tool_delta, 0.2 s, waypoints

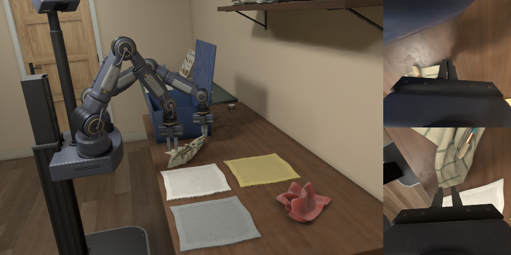R -138 625 1490, 0 100 0, 100 0 -8, 20. L 21 664 1746, 0 100 -1, 98 -1 -21, 2. Base. Camera 711, -3 33 94, 100 8 0

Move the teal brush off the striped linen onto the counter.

R512509496500500514507 L500500500500500500499
